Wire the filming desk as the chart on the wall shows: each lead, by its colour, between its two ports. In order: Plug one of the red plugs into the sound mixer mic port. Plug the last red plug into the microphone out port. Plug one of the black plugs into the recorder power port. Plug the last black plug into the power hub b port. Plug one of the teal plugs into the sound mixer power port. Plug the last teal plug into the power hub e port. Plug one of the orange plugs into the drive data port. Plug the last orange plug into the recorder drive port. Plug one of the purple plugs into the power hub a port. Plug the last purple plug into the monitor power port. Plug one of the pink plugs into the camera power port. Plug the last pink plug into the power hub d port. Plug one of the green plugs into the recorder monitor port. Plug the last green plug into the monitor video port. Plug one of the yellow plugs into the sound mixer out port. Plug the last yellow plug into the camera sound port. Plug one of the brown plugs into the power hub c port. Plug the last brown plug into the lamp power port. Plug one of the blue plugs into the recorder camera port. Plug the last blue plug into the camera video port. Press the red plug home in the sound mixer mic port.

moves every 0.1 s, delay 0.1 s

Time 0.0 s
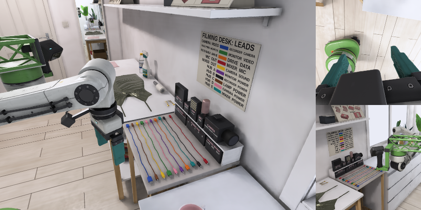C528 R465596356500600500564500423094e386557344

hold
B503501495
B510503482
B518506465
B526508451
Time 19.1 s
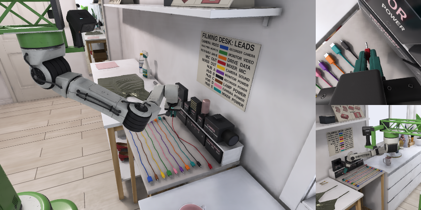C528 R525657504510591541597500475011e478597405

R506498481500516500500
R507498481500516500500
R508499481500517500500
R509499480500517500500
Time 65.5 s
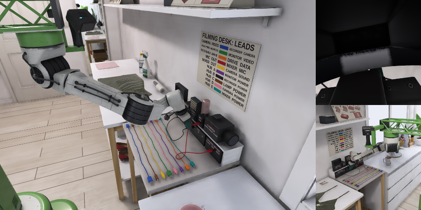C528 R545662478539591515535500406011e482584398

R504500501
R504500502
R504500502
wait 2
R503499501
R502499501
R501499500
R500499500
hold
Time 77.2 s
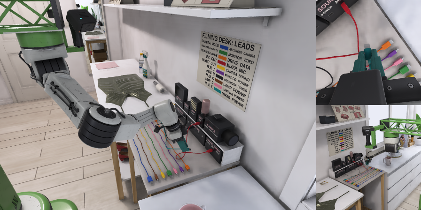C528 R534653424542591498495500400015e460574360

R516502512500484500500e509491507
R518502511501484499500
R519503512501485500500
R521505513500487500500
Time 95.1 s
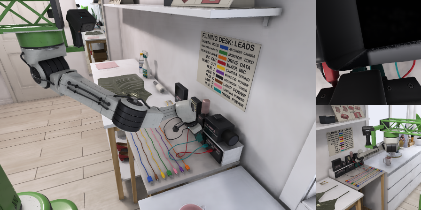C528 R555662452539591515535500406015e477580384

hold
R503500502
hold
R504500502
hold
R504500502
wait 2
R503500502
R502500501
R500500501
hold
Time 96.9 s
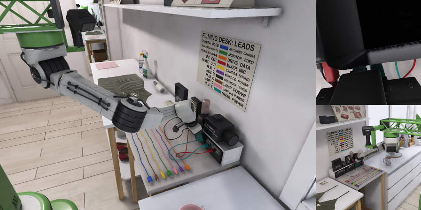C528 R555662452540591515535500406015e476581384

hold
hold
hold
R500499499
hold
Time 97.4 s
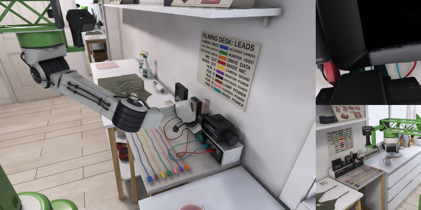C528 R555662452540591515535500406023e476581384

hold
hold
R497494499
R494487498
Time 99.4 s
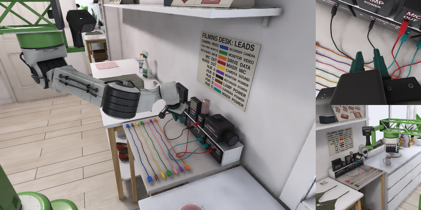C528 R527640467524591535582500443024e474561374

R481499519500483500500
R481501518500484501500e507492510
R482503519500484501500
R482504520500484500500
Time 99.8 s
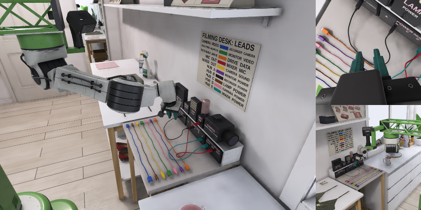C528 R519641475514591539594500465024e477559378

R483505520501484500500
R482509520500483500500e508500516
R482511520500484500500
R483512520500484500500
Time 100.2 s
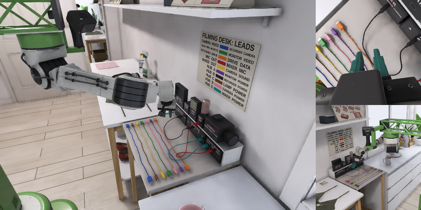C528 R512643484505591542599500489024e480559384

R483515520500484500500
R484515522500484500500
R485517522500485500500
R485517523500486500500e508509524
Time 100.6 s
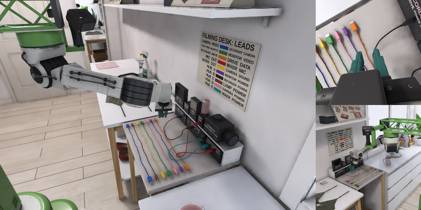C528 R505651494495591542599500513024e484564393

R485517524500487500500
R485518525500488500500
R486519524500491500500
R488519522500493500500e504513526
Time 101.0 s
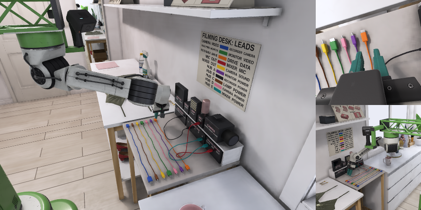C528 R499659504487591540595500530024e487569404

R492515517500495500500
R495510511500497500500
R498505505
hold
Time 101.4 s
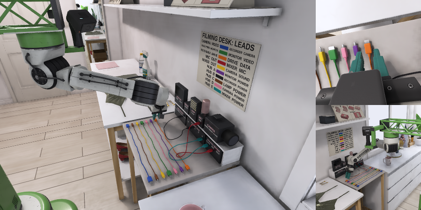C528 R496664509485591539594500535024e488572410

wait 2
R500501501
R500503503
R499506504
R498509504
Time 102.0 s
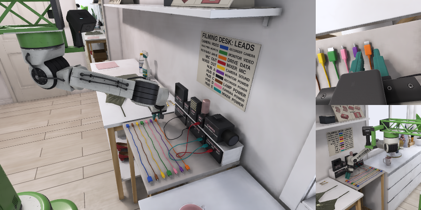C528 R496665510485591540594500535024e488574412

R498510504
R499510504
R500507502
R500503500
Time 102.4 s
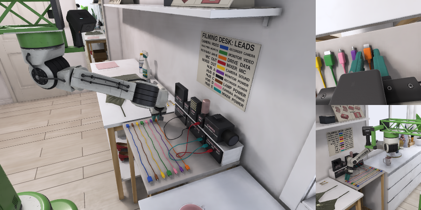C528 R496669512485591539594500535024e487577414

R500501500
hold
hold
hold
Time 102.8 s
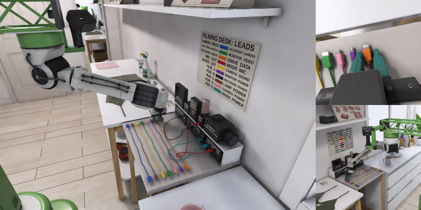C528 R496670512485591540594500535024e487577414

R500499500500499500476
hold
hold
hold
hold
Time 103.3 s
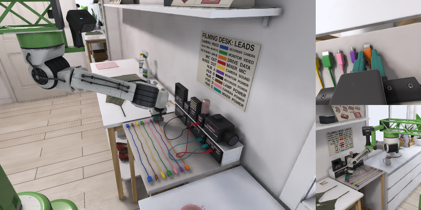C528 R496670512485591539593500535015e487577414

hold
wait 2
R500494499500502500500
R501487498500504500500e501490494
R502480496500506500500
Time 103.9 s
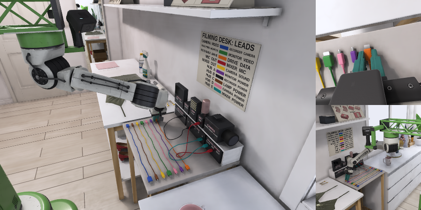C528 R496667512486591540595500533015e487575413

R503478495500508500500
R505479493500511500500
R507482492500513500500
R508485493500514500500e498494486
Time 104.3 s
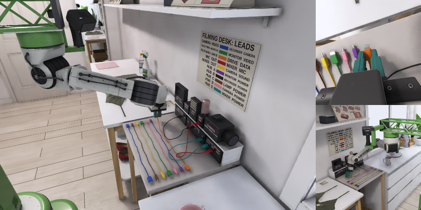C528 R498658509492591541598500518015e487571407

R509486494500515500500
R510487494500516500500
R511488494500516500500
R512490494500516500500
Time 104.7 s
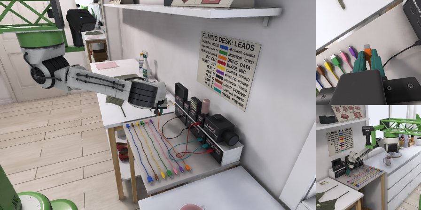C528 R502653506502591542600500494015e486571402

R512491494500516500500e498502492
R511491494500516500500
R512491494500515500500
R512492494500515500500
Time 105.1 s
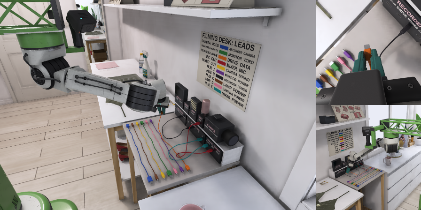C528 R508649503512591540596500471015e485572398

R511493494500515500500
R512492494500515499500
R513491494500515499500e499500498
R514492494500515500500
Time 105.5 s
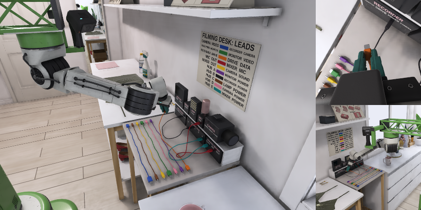C528 R513646501521591537587500450015e484573397

R515493494500515500500
R515494494500515500500
R515495494500515500500
R515496494500515500500
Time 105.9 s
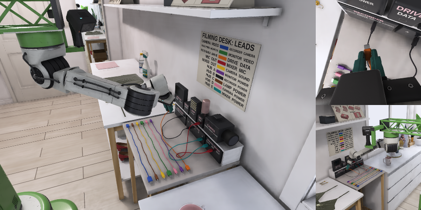C528 R519643498528591531574500432015e484575397

R515497495500515500500e501501505
R515497495500515500500
R516497496500515499500
R516498496500515499500
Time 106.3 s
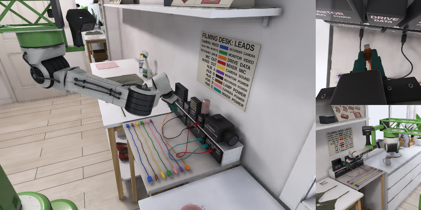C528 R526642496535591524557500417015e484576399

R516499496500515500500
R516499497500514500500
R515499499499511500500e504499511
R511500501499507500500
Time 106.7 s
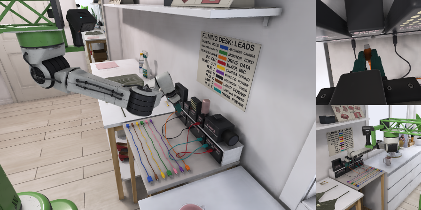C528 R533642495539591516539500408015e485577404

R508501501500504500500
R504500501
hold
hold
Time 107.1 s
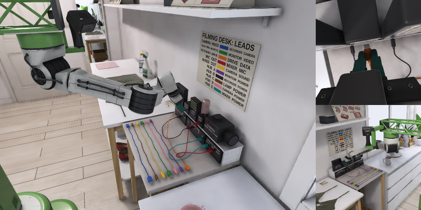C528 R535642495539591515536500407015e486577405

R500500501
R501499502
R502499502
R503499501
R503499500
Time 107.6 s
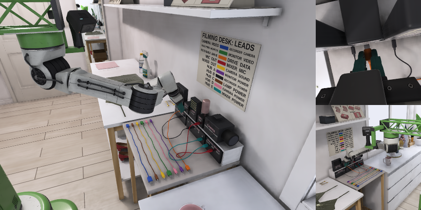C528 R536642496539591515536500407015e486577406

R503499500
R504500501500501500500
R504500501
R504500502
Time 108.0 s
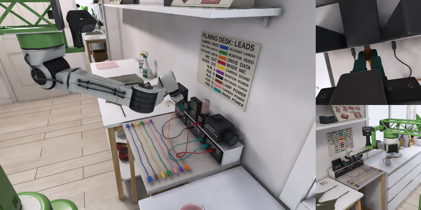C528 R537642496539591515535500406015e486577407

R505500502
R505500503
R506500503
R507500503
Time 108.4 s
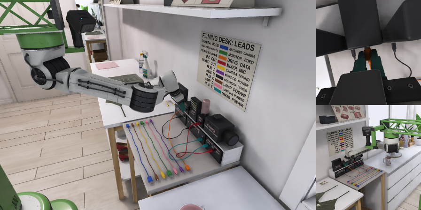C528 R538642496539591514535500406015e486577408

hold
hold
R503500501
R501500500
R500500500
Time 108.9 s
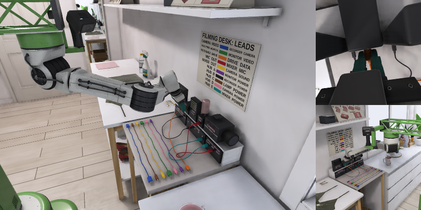C528 R538642496539591514535500406015e486577408

R499500499
Re500497499
hold
hold
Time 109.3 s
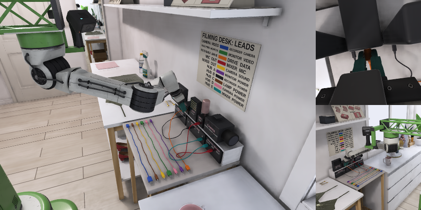C528 R538642496539591515535500406015e486576407

hold
R499500499500500500515
R499500500500500500509
R500500500
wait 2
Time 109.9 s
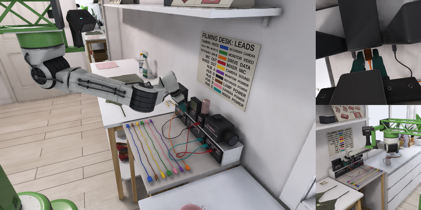C528 R538642496540591515535500406024e486577407

hold
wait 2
R497493499
R494487497
R491485494500501500500
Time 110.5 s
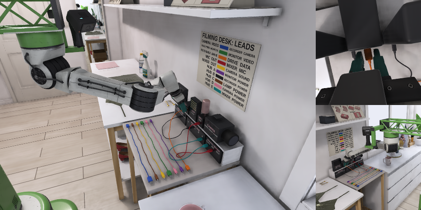C528 R538640496540591515535500406024e486575406

R487488491500502500500
R486492483500507500500e497495485
R487495476500512500500
R490498470500515500500
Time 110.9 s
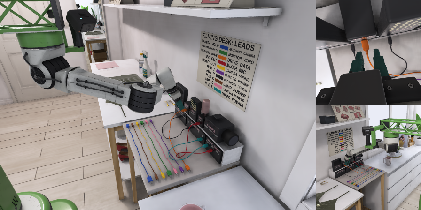C528 R532636490541590512528500404024e485574400

R491500468500517501500
R494499469499517500500
R495499472499516500500e495502486
R495501473500515500500
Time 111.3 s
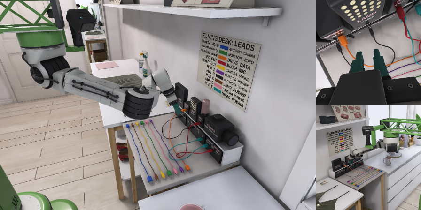C528 R529635477543590502504500400024e482576393

R495502473500515500500
R496503474500514500500e494503488
R498504474500514500500
R498504474499514500500
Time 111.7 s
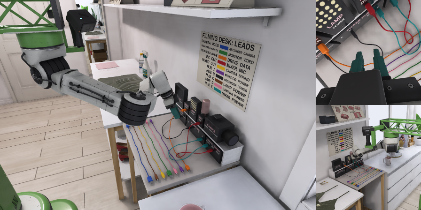C528 R527636466542590493483501402024e479578387

R498505474500514501500
R498505474500514501500
R499506473500514500500e493504489
R500507475499514500500
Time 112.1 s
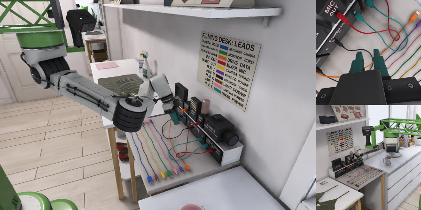C528 R526639455539591485462500407024e475581382

R502507475499514500500
R502507477500514500500
R502507476500515500500
R502507476500515500500e494505493
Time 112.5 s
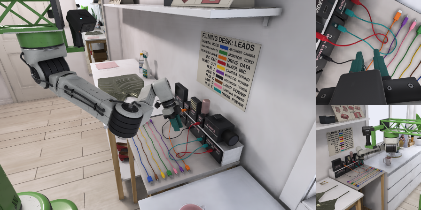C528 R526642444535591476444500417024e472584379

R503507476500515500500
R504508477500515500500
R504509478500515500500
R504509478500515500500e496505497
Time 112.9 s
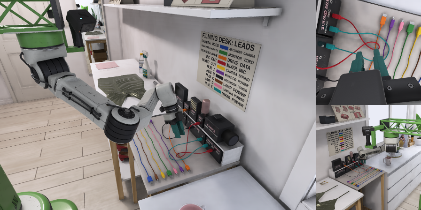C528 R528645434528591469427500432024e470587377

R505510477500514500500
R505512477499514500500
R505514478500513500500
R506515478500512500500
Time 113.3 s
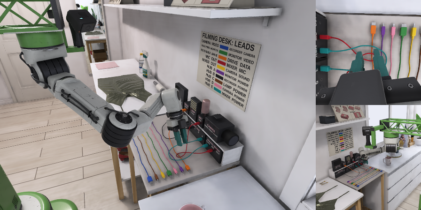C528 R530650424521591464414500449024e468590376

R506518478500511500500e495507498
R506522480500509499500
R505523482500507499500
R503518487500505500500
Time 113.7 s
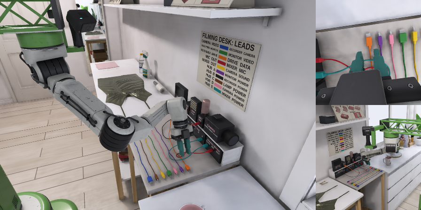C528 R532659415516591461407500463024e465594375

R503511492500503500500
hold
hold
R500500500
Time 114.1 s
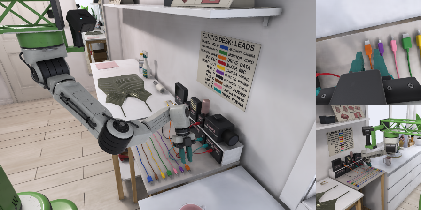C528 R533663412514591460406500467024e465596376

hold
hold
R501502499
R501505498
R502508498e501500501
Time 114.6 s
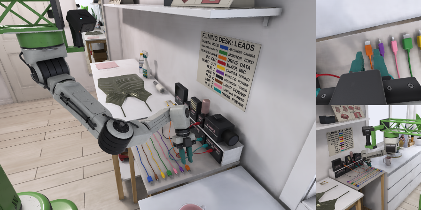C528 R533664411514591460406500467024e465596376

R502510497
R501510496
R500510497
R501507498
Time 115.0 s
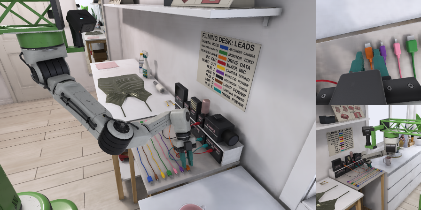C528 R534668410514591460406500467024e465597376

R501505499
hold
hold
R500501500500500500476
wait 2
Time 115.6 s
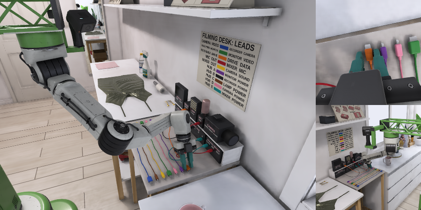C528 R534670410514591460406500467024e465598377

hold
hold
hold
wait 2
R499495500500499500500
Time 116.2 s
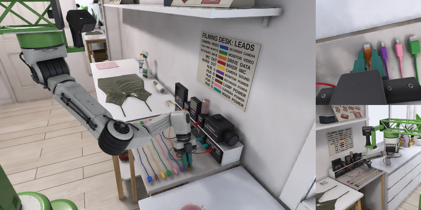C528 R534670410514591460406500467015e465598377

R498489499500498500500
R495486497500497500500
R489488496500497500500e494493487
R479492493500497500500
